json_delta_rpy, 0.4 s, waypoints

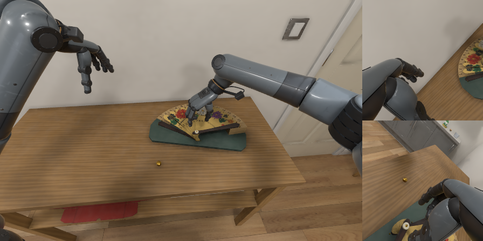R 588 7 139, 0 0 -100, -39 92 0, 42, tips 17 12 125, 27 85 127, 6 56 113, -13 40 67. L 515 319 345, 0 0 -100, -100 0 0, 96, tips 17 13 122, 29 -106 123, 6 -107 125, -18 -107 121. Base. Head 8 45. Camera 130 12 593, 70 10 -71, 14 -99 0

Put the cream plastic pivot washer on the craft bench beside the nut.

{"right": {"position": {"x": 0.1, "y": 0.0, "z": 0.0}, "grip": 0.74, "thumb": {"thumb_x": 0.0, "thumb_y": -24.4, "thumb_z": -3.5}, "index": {"index_x": 1.6, "index_y": 20.3, "index_z": -3.5}, "middle": {"middle_x": 0.0, "middle_y": -12.5, "middle_z": -37.2}, "ring": {"ring_x": 0.0, "ring_y": 0.0, "ring_z": -0.6}}, "left": {"position": {"x": 0.0, "y": -0.1, "z": 0.0}}}
